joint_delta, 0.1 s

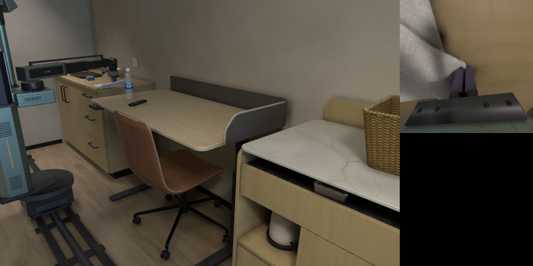R joints -23 207 207 4 -88 13, 799 328 440, 1 7 -100, -18 98 7, 3. Torso joints 586. Base. Camera -421 -2339 915, 61 72 -33, 76 -65 0

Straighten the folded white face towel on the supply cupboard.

R532492492618541461497 B500500500
